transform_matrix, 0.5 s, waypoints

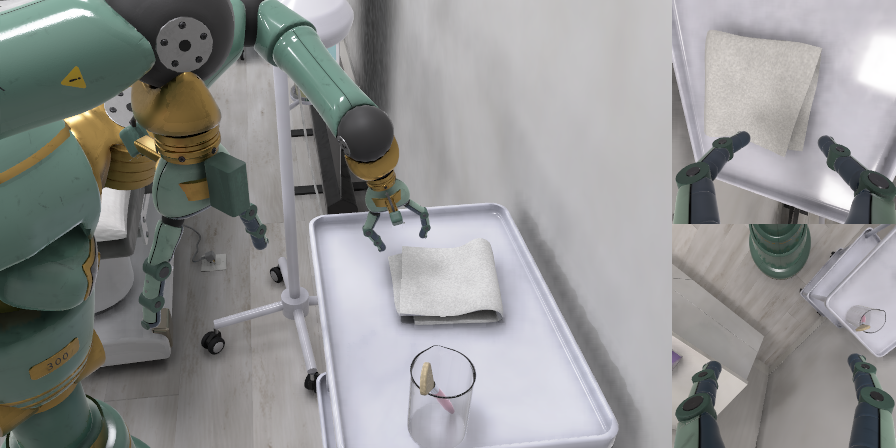R 358 11 1224, 0 0 -100, 0 100 0, 83, tips 0 -50 96, 0 49 97. L 245 421 944, 21 21 -96, -68 -67 -30, 46, tips 0 29 96, 0 -28 97. Camera 652 -213 1535, -51 62 -60, 78 63 -1
right matrix: -1.000 -0.002 -0.002 0.358 -0.002 1.000 -0.002 0.011 0.002 -0.002 -1.000 1.224; gripper: 0.083; thumb: 0.000 -0.050 0.096; index: 0.000 0.049 0.097
left matrix: 0.705 -0.677 0.211 0.245 -0.709 -0.674 0.206 0.421 0.003 -0.295 -0.955 0.944; gripper: 0.046; thumb: 0.000 0.029 0.096; index: 0.000 -0.028 0.097

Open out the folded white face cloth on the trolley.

right matrix: -1.000 -0.001 -0.002 0.358 -0.001 1.000 -0.002 0.011 0.002 -0.002 -1.000 1.224
left matrix: 0.704 -0.678 0.209 0.246 -0.710 -0.674 0.203 0.426 0.003 -0.292 -0.956 0.872; thumb: 0.000 0.029 0.097
